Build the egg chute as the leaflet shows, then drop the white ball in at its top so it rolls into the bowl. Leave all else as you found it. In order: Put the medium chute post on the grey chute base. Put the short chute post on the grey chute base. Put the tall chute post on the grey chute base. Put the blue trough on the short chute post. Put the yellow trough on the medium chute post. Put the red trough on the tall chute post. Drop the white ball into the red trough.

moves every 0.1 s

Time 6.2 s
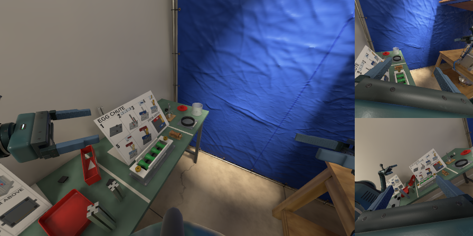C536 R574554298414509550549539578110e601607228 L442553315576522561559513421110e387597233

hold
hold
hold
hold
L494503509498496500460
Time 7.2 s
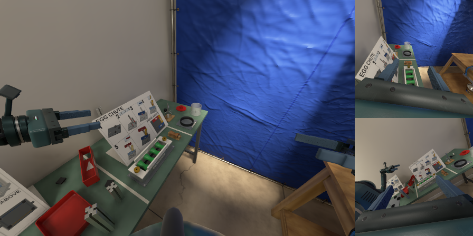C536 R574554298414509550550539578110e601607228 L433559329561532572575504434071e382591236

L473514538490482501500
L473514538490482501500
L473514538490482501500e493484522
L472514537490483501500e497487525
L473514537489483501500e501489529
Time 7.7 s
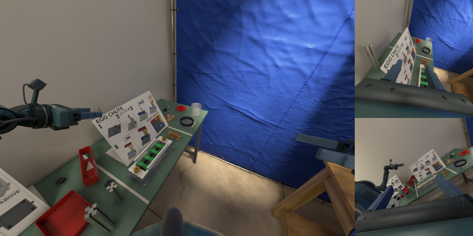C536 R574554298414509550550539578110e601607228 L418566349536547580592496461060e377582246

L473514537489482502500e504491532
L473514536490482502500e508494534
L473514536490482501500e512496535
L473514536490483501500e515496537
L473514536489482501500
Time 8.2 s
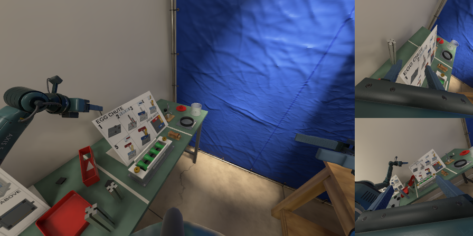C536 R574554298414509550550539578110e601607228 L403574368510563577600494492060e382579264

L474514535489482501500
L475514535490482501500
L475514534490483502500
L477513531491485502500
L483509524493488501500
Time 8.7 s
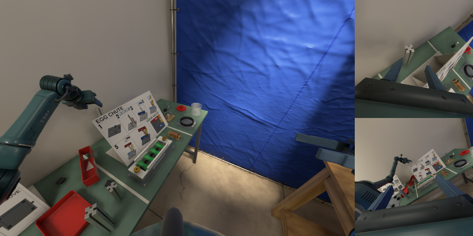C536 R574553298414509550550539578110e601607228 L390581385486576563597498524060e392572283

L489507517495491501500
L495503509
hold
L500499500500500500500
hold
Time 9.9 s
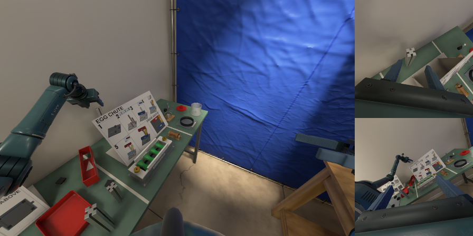C536 R574554298414509550550539578110e601607228 L390582387484579560597500526060e395570286

L535493479501517500500
L540492477501519500500
L541492477501520500500e495509489
L541492476501521500500e497508492
L540492476500521500500
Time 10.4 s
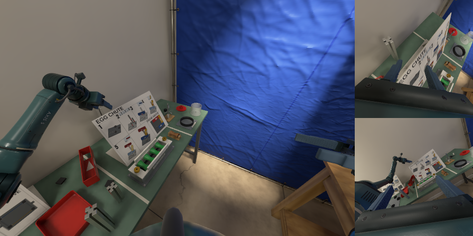C536 R574554298414509550550539578110e601607228 L410578376505577563600500492060e391575280

L540492476500520500500
L541493475500520500500
L542495475501520500500
L541496475501520499500
L541497474500521499500
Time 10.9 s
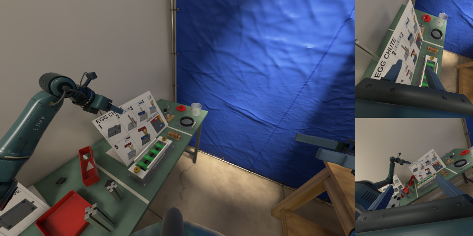C536 R574554298414509550550539578110e601607228 L431575363527577558591500458060e390577277

L540497474500521499500
L540498475501520500500e507507503
L540500475501520500500
L540500474500520499500
L540500474500520499500
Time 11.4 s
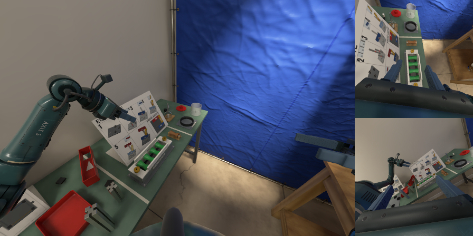C536 R574554298414509550550539578110e601607228 L453574350547576545569500428060e393580279

L540500474500520499500
L540500473500520499500
L539500473500520499500
L539500473501520499500
L538501473501520499500e520507511
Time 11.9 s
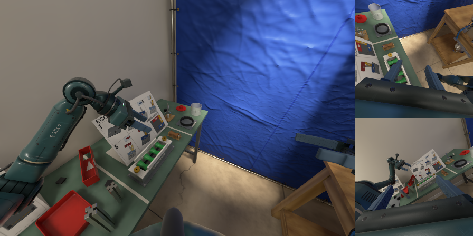C536 R574553298414509550550539578110e601607228 L474574336561575526539500408060e399582283

L538502473500520499500
L538503473500520499500
L538504473500520499500
L537506473500520499500
L537507473500520499500
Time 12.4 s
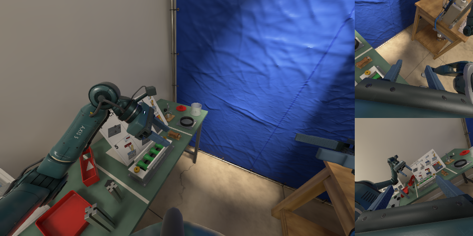C536 R574553298414509550550539578110e601607228 L494576322568574502504500400060e411585289

L537507474500519499500
L537508473500520499500
L537508473500520499500e532505508
L536508473500520499500e534505507
L535508475500519499500
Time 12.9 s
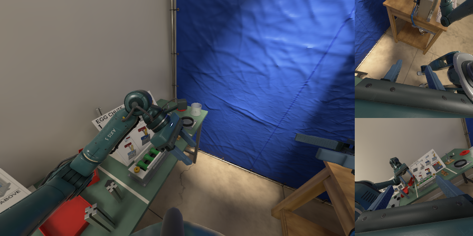C536 R574554298414509550550539578110e601607228 L513580308565573478468500405060e426587293

L532508476500517499500
L525506481500513500500
L517504487500509500500
L508502494500505500500
L503500498
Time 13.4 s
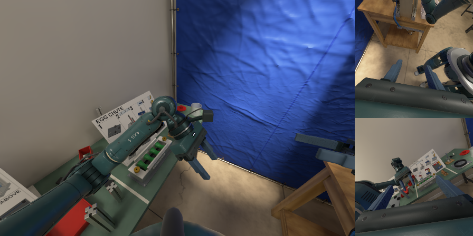C536 R574554298414509550550539578110e601607228 L525583299559572464448500414060e437587296

hold
hold
hold
B500501505
B500502513
B501503523
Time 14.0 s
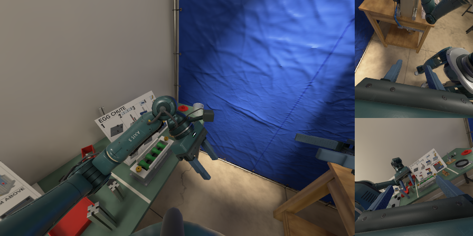C536 R574554298414509550550539578110e601607227 L525583299559572464448500414060e437587296

B501504533
B502505542
B502507550
B502508558
B502509565
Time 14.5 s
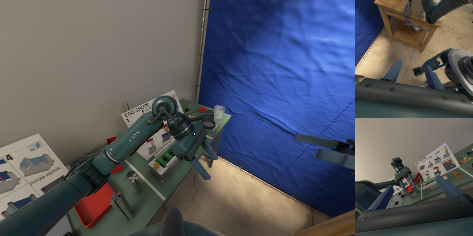C536 R574554298414509550549539578110e602607225 L525583299559572464448500414060e439587297

B502509571
B503510576
B503510580
B503511583
B502511584
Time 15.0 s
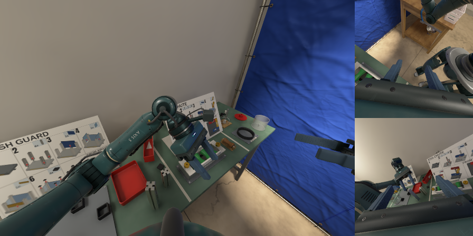C536 R574554298414509550549539578110e602607225 L525583299559572464448500414060e440587297

B502511584
B503511584
B503511582
B503511578
B502510575
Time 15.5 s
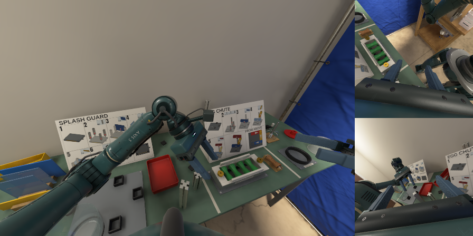C536 R574554298414509550549539578110e602607225 L525583299559572464448500414060e439587297

B502509570
B502508562
B502507555
B502506548
B502505539
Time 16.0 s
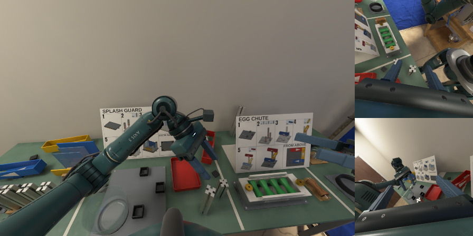C536 R574554298414509550549539578110e602607226 L525583299559572464448500414060e438587296

B501504530
B501503520
B500501510
hold
hold
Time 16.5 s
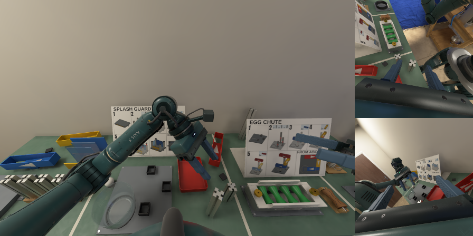C536 R574554298414509550550539578110e601607228 L525583299559572464448500414060e437587296

hold
hold
L500502500
L500510500
L500521499
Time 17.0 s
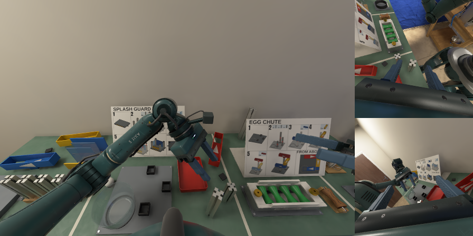C536 R574554298414509550550539578110e601607228 L525585299559572464448500414060e436588295

L500530499
L501534499500501500500
L501531500
L500523500
L500512500
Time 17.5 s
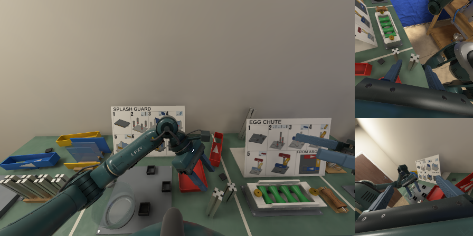C536 R574554298414509550550539578110e601607228 L525600299559572464447500415060e433594290

hold
hold
hold
hold
L505510496
L511521492
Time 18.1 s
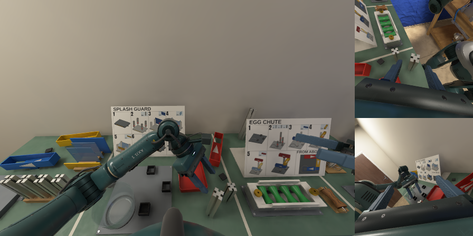C536 R574554298414509550550539578110e601607228 L527603298559572464447500415060e433595289

L515530488499500500500
L516532488e508516486
L514530490e508514486
L513525491
L510520494
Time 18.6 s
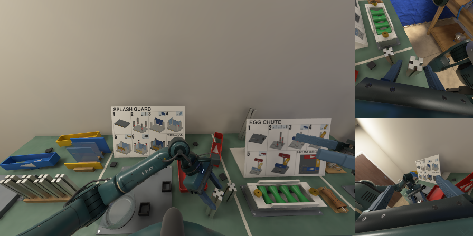C536 R574554298414509550550539578110e601607228 L534618292559572463447499415060e437602283

L508516495
L505509498
hold
hold
L499500500500500500460
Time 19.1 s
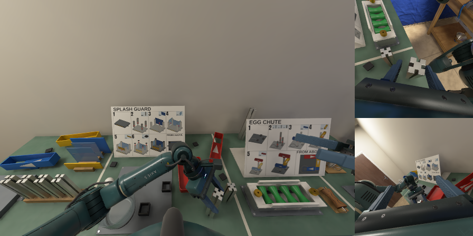C536 R574554298414509550550539578110e601607228 L536621291559572463447499415059e438603282

L499500500500500500460
L500500500500500500460
L500500500500500500460
L500500500500500500463
L500500500
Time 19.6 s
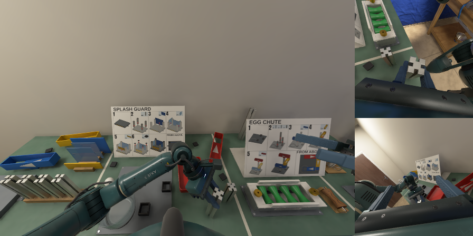C536 R574554298414509550550539578110e601607228 L535621291559572463447499415030e438603281

hold
hold
L500488500
L499475500
L497463502500499500500
L492458506500496500500
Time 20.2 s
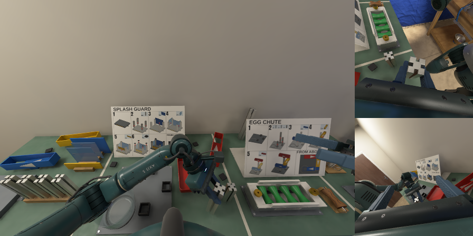C536 R574554298414509550550539578110e601607228 L535610292559572464448499414030e439600285

L481458515500491499500e489490509
L470464523500487499500
L463476529500484499500
L460486533500482500500
L458496534500481500500
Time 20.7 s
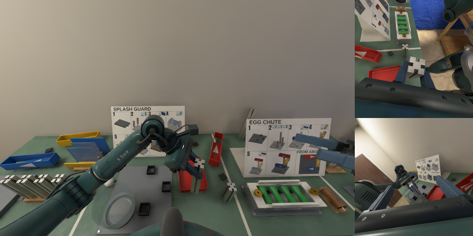C536 R574554298414509550550539578110e601607228 L518596306567572481473500404030e426596286

L458503534500481500500
L460513532500483500500
L465520529500485500500e475507479
L474519523500488500500
L482514515500491500500
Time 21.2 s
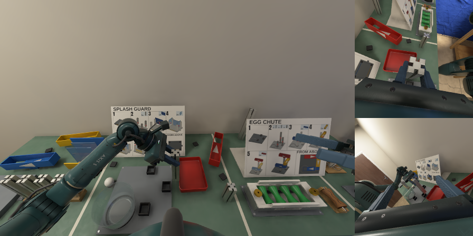C536 R574554298414509550550539578110e601607228 L500603320570572500500500400030e411598277

L491507508
hold
L500500500
hold
hold
L492501495
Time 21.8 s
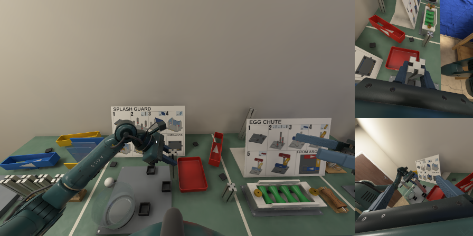C536 R574554298414509550550539578110e601607228 L498605321570572502502500400030e410598276

L485504490
L480506487
L481508488
L487512492
L493515496
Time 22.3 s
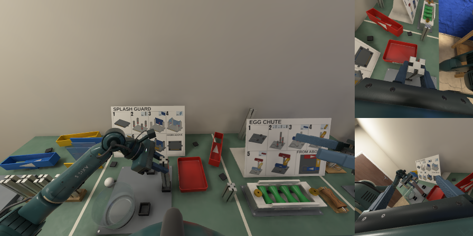C536 R574554298414509550550539578110e601607228 L490609316570572502502500400030e402599268

L497515499500499500500
L499515500
L500514500
L500514500
L500514500
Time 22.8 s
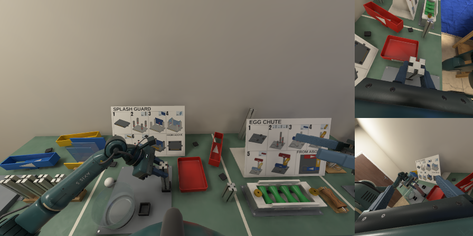C536 R574554298414509550550539578110e601607228 L489617315570572502503500400030e401601263

L500512500
L500506500
hold
hold
R497510501500498497460 L500502500500500500518
R495520502501495493460 L500501500
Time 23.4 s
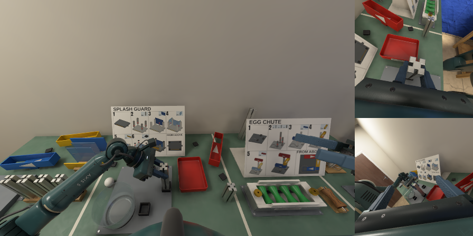C536 R574555298414511549549538578109e601608228 L489619316570572502503500400032e401601263

R492532504502492489460
R490539505502490486460 L500497500
R490543505502489484500 L496491500
R490545505502489483500 L491482500
R490545505502489484500e509492492 L487474499
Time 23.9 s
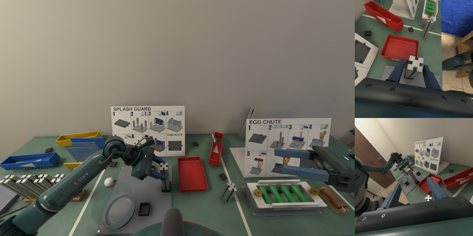C536 R569575300411531535542523588064e600608227 L487615315570571502503500400048e400600263

R490544505502489484500e513489490 L487468499
R491544504502490483500 L491464499
R491545505502490483500 L496463500e500490516
R491544505502489484500 L499471500e503493515
R492544505502489484500 L501479499e503495511
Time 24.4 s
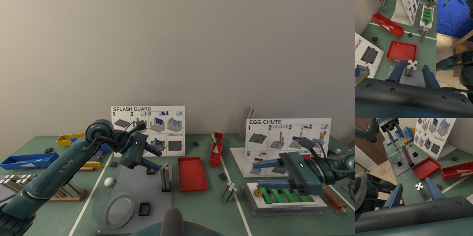C536 R564599303418554520529509595060e605605226 L484598315570571503503500400048e397594269

R493542505502490484500 L500490499
R493539505502491485500 L500496500
R494530505502493489500
R496521503501495492500
R499510501
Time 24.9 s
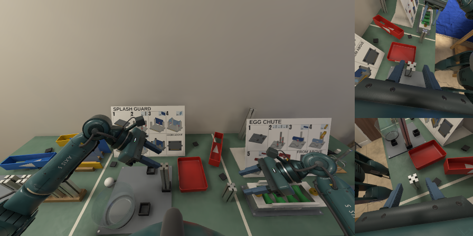C536 R560616305430571510515501599060e607603229 L484595315570571502503500400048e398593270

R500503500
hold
hold
hold
R500501501501496500500
R500503501501493500500
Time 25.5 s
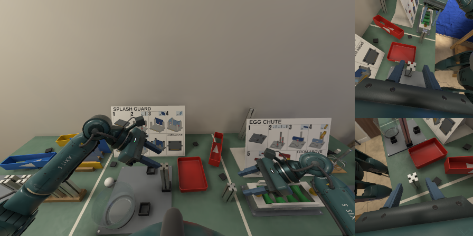C536 R560617305431572509513500599060e607603230 L484595315570571502503500400048e398593270

R495508501501492501500
R489515500501492501500
R484519501501494500500
R482521501e488509501
R484520500
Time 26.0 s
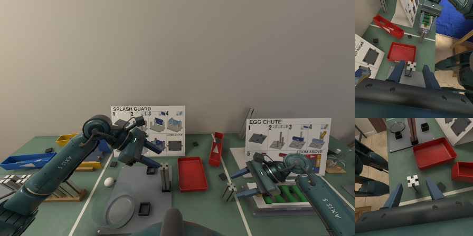C536 R555625306430572502501498600060e605605233 L484595315570571502503500400048e398593270

R487518500
R491515500
R493513500
hold
R499503500
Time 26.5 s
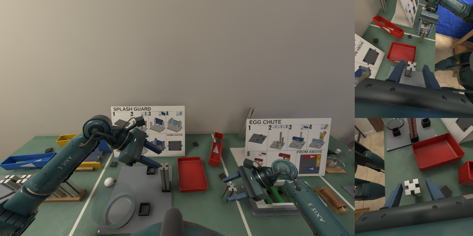C536 R550633306430571502501498600060e601608232 L484595315570571502503500400048e398594270

R500500500
R500500500500500500460
R500500500500500500460
R500500500500500500460
R500500500500500500460
R500500500500500500460
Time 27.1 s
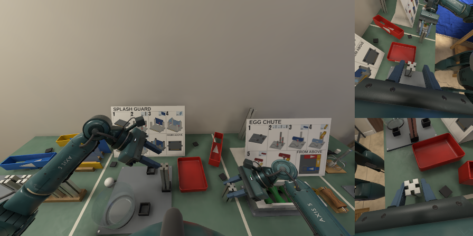C536 R550633306430572502502498600032e601608232 L484595315570571502503500400048e398594270

hold
hold
hold
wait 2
R500488500 L505502508
R499476500 L510505517
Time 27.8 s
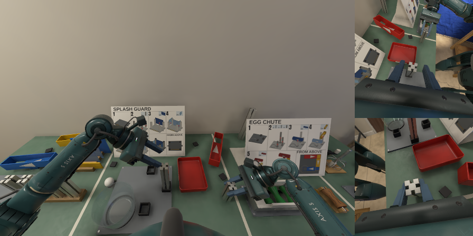C536 R550629306430572503502498600030e602607232 L485596318570571502503500400048e398594271

R494467500 L516508526
R485465498e500501513 L519509532
R468476496e490507514 L520509533500500499500
R453489494e482511513 L519509532
R445497493500499500500e478513513 L514507526
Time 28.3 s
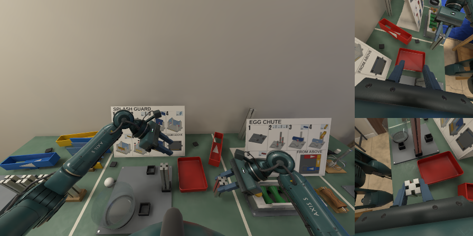C536 R535618303430572502501499600030e600609238 L494601333571571502503500400048e410594281

R445499492e475513514 L510504517
R445499492500499500500e472514515 L505502509
R445499492e469513515
R445499492499499500500e466512515
R445499492e464511515
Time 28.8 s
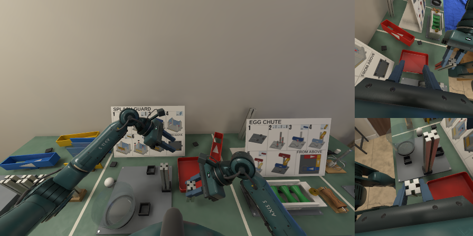C536 R506618299431572500499500600030e584616246 L496602337570571502503500400048e413593283

R446500492e463509514
R446499492e461507513
R446499492500499500500e460505512
R446499492e460502511 L500500500
R448499493500499500500e461500509
